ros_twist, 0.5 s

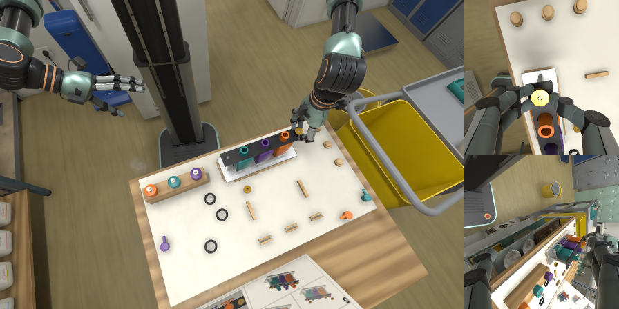R 188 -76 196, -3 76 -65, 1 65 76, 126, tips 0 -75 146, 12 74 147, -12 74 147. L 326 407 143, 0 0 -100, 100 -1 0, 20, tips 0 19 145, 12 -19 147, -12 -17 146. Base. Camera 590 126 692, -37 11 -92, 17 98 5

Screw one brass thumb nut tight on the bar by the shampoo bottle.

right_twist: {linear: {x: 0.000, y: 0.000, z: 0.000}, angular: {x: 0.00, y: 0.00, z: 0.00}}
right_gripper: {position: 0.126}
right_thumb: {thumb_x: 0.000, thumb_y: 0.000, thumb_z: 0.000}
right_index: {index_x: 0.000, index_y: 0.000, index_z: 0.000}
right_middle: {middle_x: 0.000, middle_y: 0.000, middle_z: 0.000}
left_twist: {linear: {x: -0.002, y: 0.002, z: 0.001}, angular: {x: 0.00, y: 0.00, z: 1.58}}
left_gripper: {position: 0.024}
left_thumb: {thumb_x: 0.000, thumb_y: 0.005, thumb_z: 0.000}
left_index: {index_x: 0.000, index_y: -0.002, index_z: 0.000}
left_middle: {middle_x: 0.000, middle_y: -0.002, middle_z: 0.000}
cmd_vel: {linear: {x: 0.000, y: 0.000}, angular: {z: 0.000}}
